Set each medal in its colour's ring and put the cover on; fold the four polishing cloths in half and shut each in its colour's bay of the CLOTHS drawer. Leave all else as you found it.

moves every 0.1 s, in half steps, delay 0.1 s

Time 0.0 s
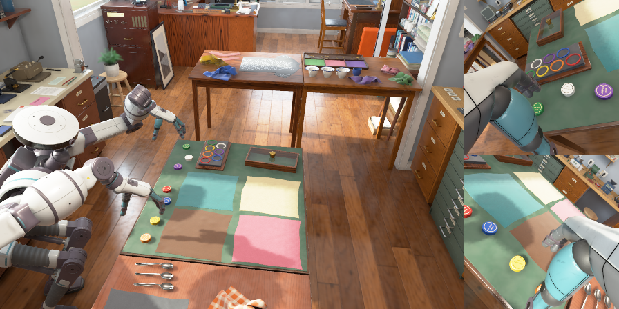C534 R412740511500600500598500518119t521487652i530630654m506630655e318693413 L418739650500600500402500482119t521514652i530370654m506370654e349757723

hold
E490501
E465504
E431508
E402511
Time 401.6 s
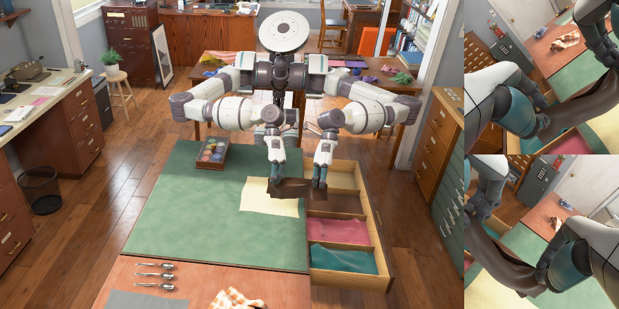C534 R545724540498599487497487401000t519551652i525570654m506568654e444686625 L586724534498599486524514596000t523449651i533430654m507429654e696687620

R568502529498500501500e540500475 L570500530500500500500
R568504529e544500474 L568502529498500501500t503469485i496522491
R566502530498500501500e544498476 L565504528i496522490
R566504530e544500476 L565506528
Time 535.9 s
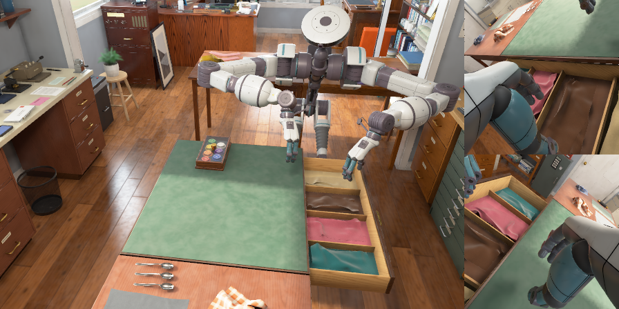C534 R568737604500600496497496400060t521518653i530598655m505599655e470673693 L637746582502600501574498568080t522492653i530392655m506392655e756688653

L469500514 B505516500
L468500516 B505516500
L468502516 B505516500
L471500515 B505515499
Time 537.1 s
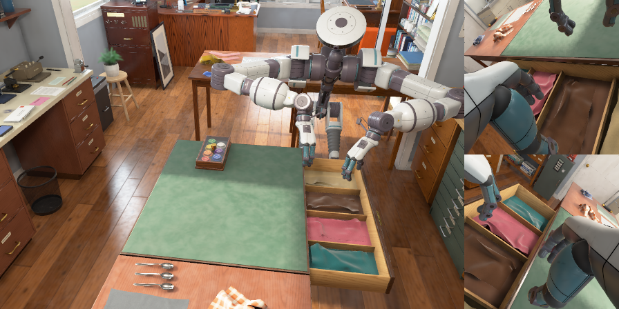C534 R585737595500600496497496400060t521518653i530598655m505599655e487673685 L636746582502600501574498567080t522492653i530392655m506392655e764687636

L480500510 B503511500
L480500510 B503511499
L483500511 B503510499
L482500509 B503509500
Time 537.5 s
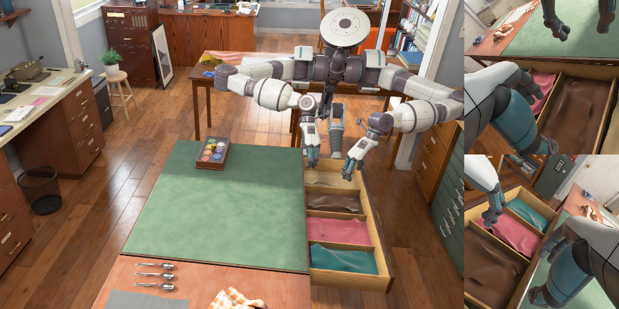C534 R589737593500600496497496400060t521518653i530598655m505599655e492673683 L636746582502600501574498567080t522492653i530392655m506392655e765687632

L484500508 B502508500
L486500507 B502507500
L486500507 B502507500
L488500507 B502506500
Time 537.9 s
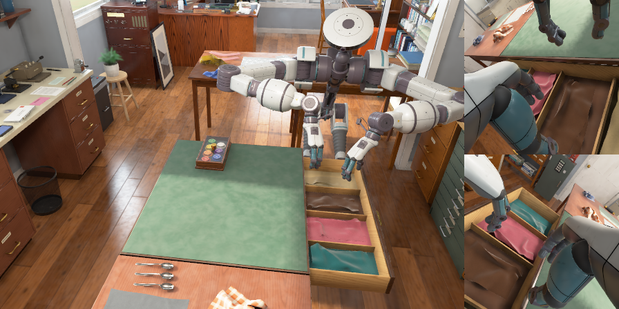C534 R593737592500600496496496400060t521518653i530598655m505599655e495673681 L636746582502600501574498567080t522492653i530392655m506392655e766688629

L489500506 B502506500
L491500503 B502505500
L493500503 B501504500
L494500502 B501503500
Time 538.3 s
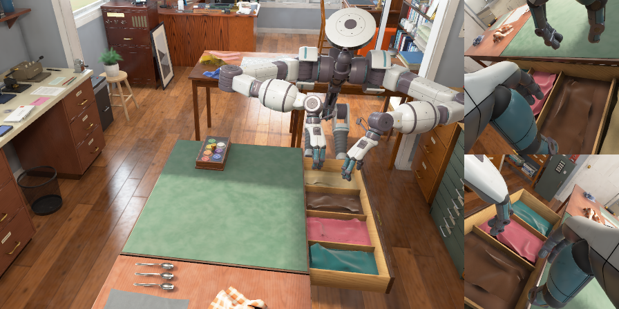C534 R595737590500600496497496400060t521518653i530598655m505599655e497673680 L636746582502600501574498567080t522492653i530392655m506392655e767688626

L493500505 B501503500
hold
hold
hold
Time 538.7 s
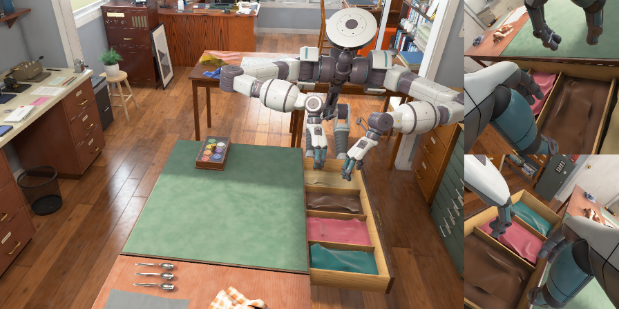C534 R596737590500600496497496400060t521518653i530598655m505599655e498673680 L636746583502600501574498567080t522492653i530392655m506392655e767688625

hold
R498502490500496500500t500504500i500497500m501497500 L499502496500502500500t500496500i500502500m500502500
R498504477500492500500t500508500i500494500m501493500 L500504489500506500500t500492500i500506500m500506500
R497506463500488500500t500511500i500491500m500490500 L499506481502510499500t500489500i500509500m500509500
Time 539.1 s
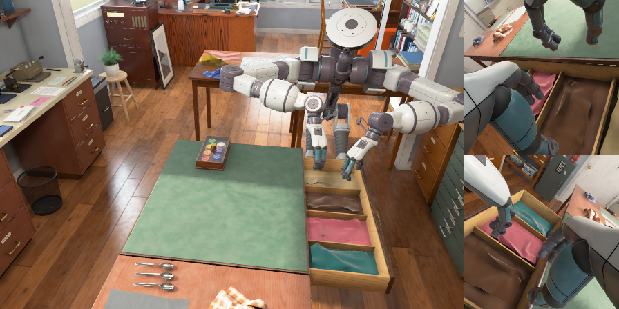C534 R596737589500600496498496400059t521518653i530597655m505598655e498673680 L636746582502600501574498567080t522492653i530392655m506392655e767688625

R496506448497486499500t500511500i500489500m500489500 L499504475501514497500t500488500i500510500m500511500
R492506433497482499500t501503499i500497499m500498499e508506486 L497506469501518497500t500489500i500511500m500511500
R487508419497478499500t501514497i500490498m500494498e514502480 L496508467499522498500t500496500i500506500m500506500
R484508412497474499500t501500500i500498500m500497500e517500477 L498510465500524500500t500493499i500506499m500503499
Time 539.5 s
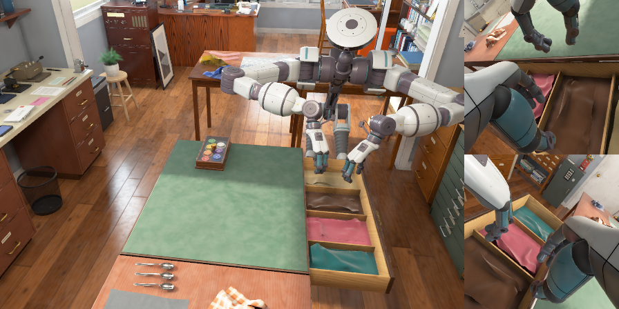C534 R595738579500600496508496400036t521530653i530586655m506587655e500675677 L635747578503600502581496559054t522479653i530404655m506404655e765689624

R485512409497472499500t500501501i500498501e518506474 L499512462502524499500t500502500i500501500m500501500
R485510407495472498500t500505500i500497500m500498500e521510471 L498512460501524497500t500499500i500504500m500504500
R484510406495472498500t502522494i500486496m500493497e524514468 L496510461501524497500t500499500i500502500m500501500
R485508407495472498500t500502500i500498500m500498500e530514461 L495508459501524497500t501482497i500511498m500505499
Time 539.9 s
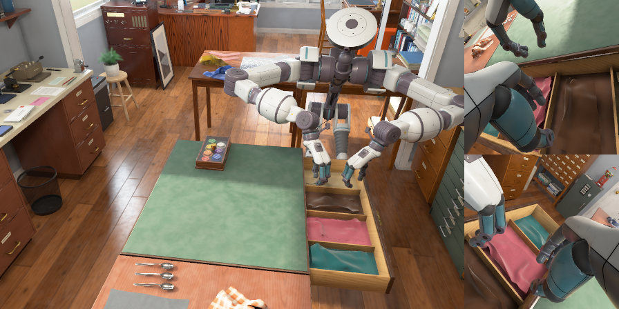C534 R592740560501600495527495404029t522534653i530583654m506584655e504675671 L635750570505600502590495544048t522476653i530408655m506408654e761690622

R491510412495472498500m500500501 L494510460501524497500t500500501i500501500m500501500
R495512417496472500500t498490503 L495512459501524497500t500501500i500500501
R497512424497470499500t499495501m500500501 L495510459501524497500t499507501i500496501
R500516432497468499500m500499500 L498512460501524497500
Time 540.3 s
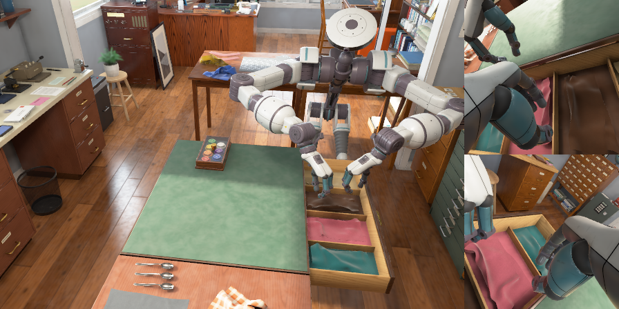C534 R590742542503600493547493412023t522537653i530581654m506582654e512679662 L634752561507600502596493527039t522471653i530413654m506411654e755692619

R502516435497468499500 L496512461501524497500i500499500e463508486
R502516437497468499500 L497518463501524497500e460508485
R503512439497468499500 L498524465501524497500
R502514442498470501500 L496536467499522498500
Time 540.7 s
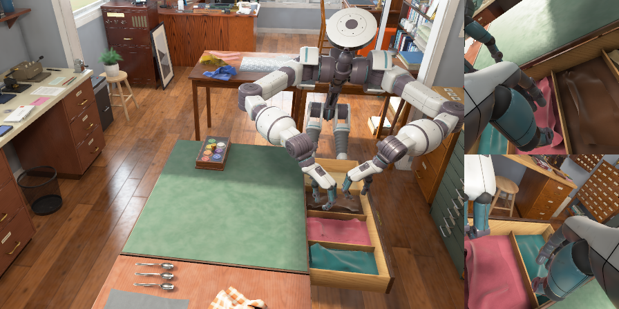C534 R590745528506600494566491425025t521536653i530581654m506581654e522688652 L633754553509600501599491509042t521473653i530411655m506411654e746694616

R502512444498470501500e581524448 L495542470499520496500
R503512452498474501500e582516450 L496542478499516496500
R502512461498478501500e578510456 L496538482499514498500
R501508468498482501500e573504462 L496534489499512498500
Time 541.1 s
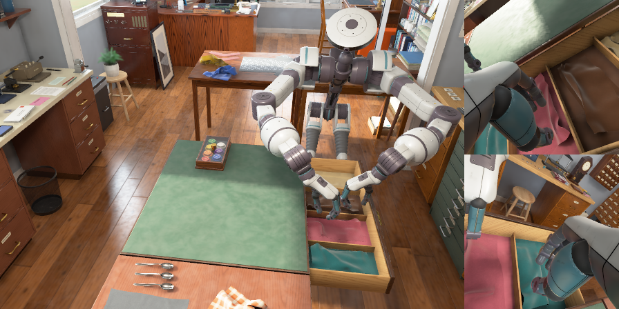C534 R591748516508600495580490441025t521536653i530581654m506581654e539694641 L633762547511599500599489495042t521473653i530411655m506411654e738699613

R498506473500486500500 L497528491499510498500
R499502479500490500500 L498520490
R500504487499494503500 L502516493500504500500
L500506496
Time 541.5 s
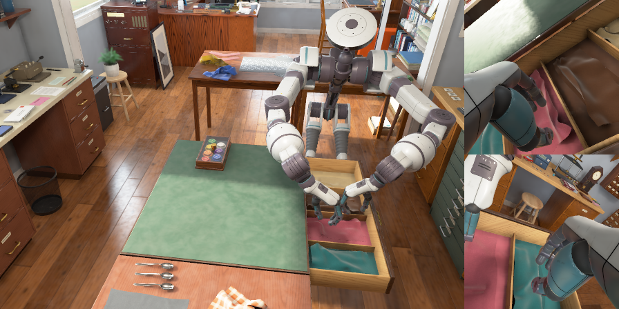C534 R591750511510599495586489451025t521536653i530581654m506581654e554695634 L632769544512599499599488488042t521473653i530411655m506411654e733702613

hold
R500498500500500500500
hold
hold
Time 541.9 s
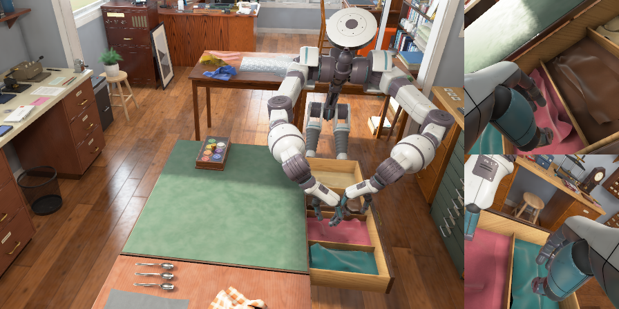C534 R591750510509599495587490452025t521536653i530581654m506581654e556694633 L632769544512599499598488486042t521473653i530411655m506411654e732703613

hold
hold
L500500500498496501500t500504500i500496500m500496500
L500500500498492501500t500508500i500492500m500493500
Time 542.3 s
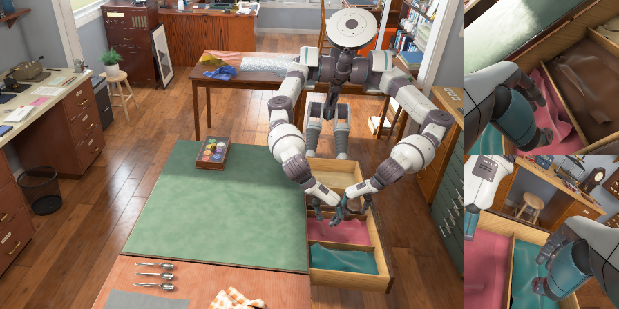C534 R591750510509599495587490452025t521536653i530581654m506581654e556694633 L632770544512599499598488486042t521473653i530411655m506411654e732703613

L499498498499486503500t500511501i500490500m500490500
L499496496500482504500t500511501i500490500m500490500
L502494493500478504500i500493500m500493500
L502494493498474507500t500504500e528492507
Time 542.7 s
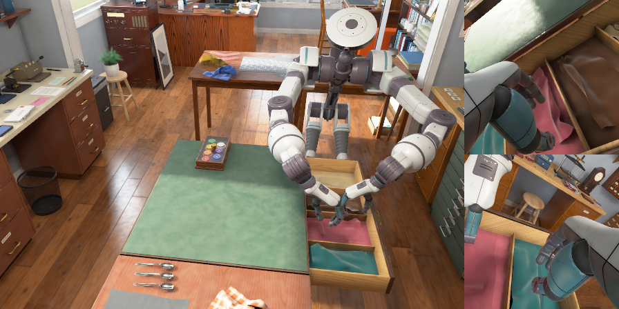C534 R591750510509599495587490452025t521536653i530581654m506581654e556694633 L632769543510599499599490496062t521483654i530401655m506401654e735703613

L500494494498472507500
L502494493498472507500
L502494493498474507500
L501494491498474507500
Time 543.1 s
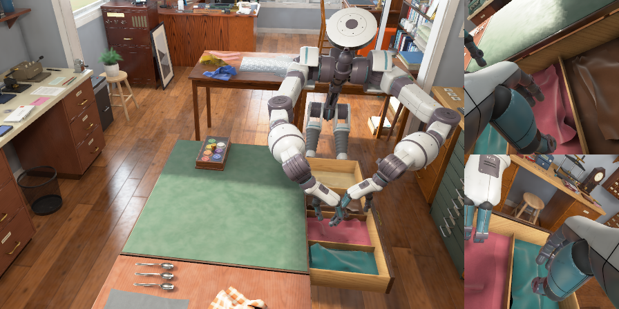C534 R591750510509599495587490452025t521536653i530581654m506581654e556694633 L632768542506600500599494515070t521487654i530397655m506397654e740702615

L502494493498472505500
L502494493498472505500
L500494494496474508500
L502494493496474508500e521488505
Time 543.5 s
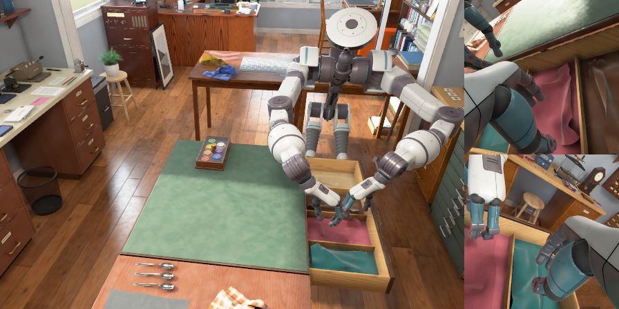C534 R591750510509599495587490452025t521536653i530581654m506581654e556694633 L632767540502600500594498535070t521487654i530397655m506397654e745701616

L502494493498472507500
L502494493498472505500
L500496494495474504500
L502500493494474502500
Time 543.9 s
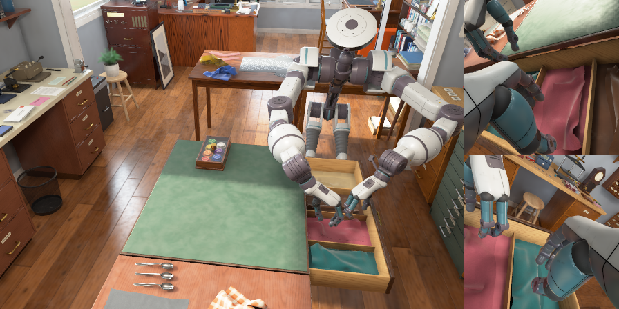C534 R591750510509599495587490452025t521536653i530581654m506581654e556695633 L632765539498600498585503553070t521487654i530397655m506397654e748698617

L500504494491474499500
L500508496490474495500
L499510498490474495500e497494499
L499508498488474496500
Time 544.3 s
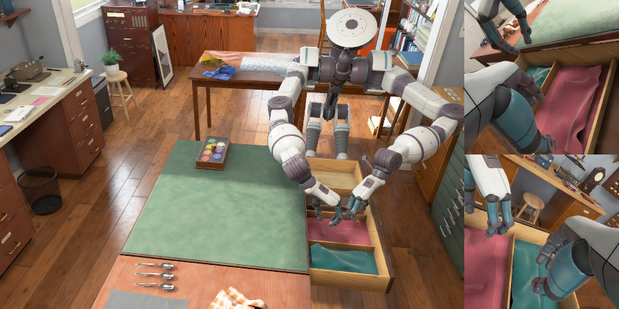C534 R591750510509599495587490452025t521536653i530581654m506581654e556695633 L632766537499600492573506568070t521487654i530397655m506397654e749698617

L500508496487476494500
L500512496489476493500
L500512496489474493500
L499512496487474494500
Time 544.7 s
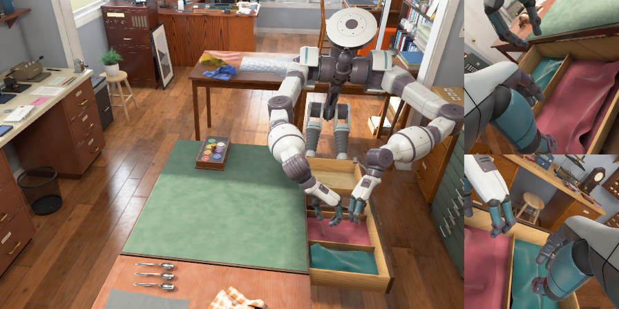C534 R591750510509599495587490452025t521536653i530581654m506581654e556694633 L632768536504599485560510579070t521487654i530397655m506397654e748699617

L497512497487474494500
L497514497489476493500e474512493
L497528499492484495500e479512495
L498540501
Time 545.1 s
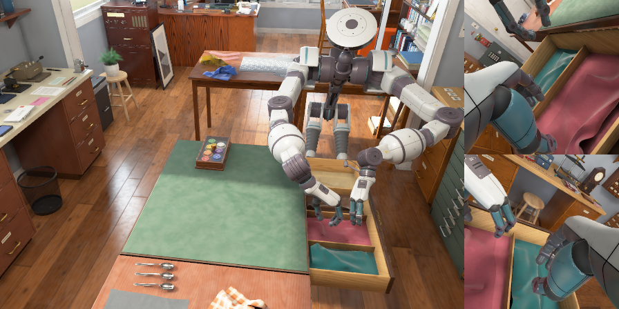C534 R591750510509599495587490452025t521536653i530581654m506581654e556694633 L633770535511597478545515588070t521487654i530397655m506397654e744702616

L501544502499498498500
L502536499
L502528499
L501520502
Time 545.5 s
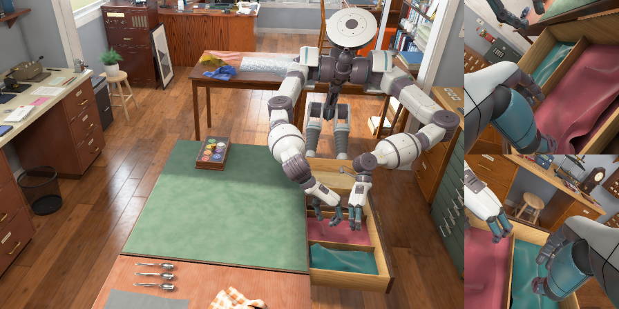C534 R591750510509599495587490452025t521536653i530581654m506581654e556694633 L632778535513597477542516589070t521487654i530397655m506397654e741706616

L501510502
hold
hold
hold
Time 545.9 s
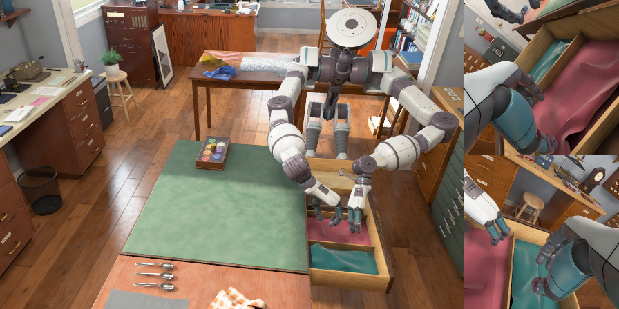C534 R591750510509599495587490452025t521536653i530581654m506581654e556694633 L633781535513596477542516589070t521487654i530397655m506397654e741708616

L499510498
L501518497
L502524499e498508501
L502522499e498506501
L502520499e498506501
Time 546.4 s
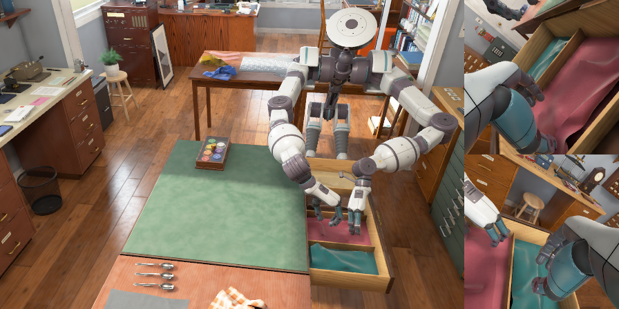C534 R591750510509599495587490452025t521536653i530581654m506581654e556694633 L633784535513596477542516589070t521487654i530397655m506397654e741709616

L503516501
L501514502
L500510500
hold
